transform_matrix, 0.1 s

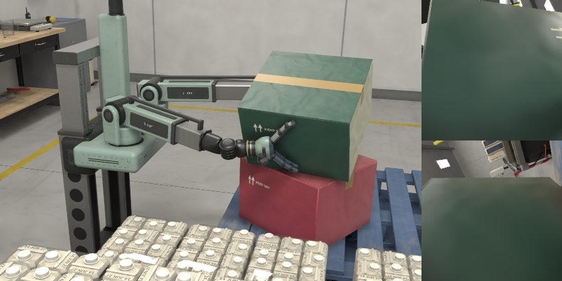R 775 -322 1002, 99 10 10, 6 34 -94, 126, tips 0 -103 125, 12 102 129, -12 102 129. L 874 29 1071, 61 -79 5, -26 -14 96, 126, tips 0 101 126, 12 -102 129, -12 -104 128. Camera 909 -1979 1627, -24 91 -35, 97 26 0
right matrix: 0.130 0.058 0.990 0.775 -0.937 0.335 0.103 -0.322 -0.326 -0.940 0.098 1.002; gripper: 0.126; thumb: 0.000 -0.103 0.125; index: 0.012 0.102 0.129; middle: -0.012 0.102 0.129
left matrix: 0.747 -0.257 0.614 0.874 0.599 -0.143 -0.788 0.029 0.290 0.956 0.047 1.071; gripper: 0.126; thumb: 0.000 0.101 0.126; index: 0.012 -0.102 0.129; middle: -0.012 -0.104 0.128

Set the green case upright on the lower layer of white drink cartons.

right matrix: 0.129 0.057 0.990 0.779 -0.957 0.269 0.109 -0.307 -0.260 -0.962 0.089 1.021; thumb: 0.000 -0.102 0.126; index: 0.012 0.101 0.129; middle: -0.012 0.103 0.128
left matrix: 0.739 -0.241 0.629 0.873 0.615 -0.137 -0.776 0.013 0.273 0.961 0.047 1.091; thumb: 0.000 0.102 0.126; index: 0.012 -0.103 0.129; middle: -0.012 -0.102 0.130
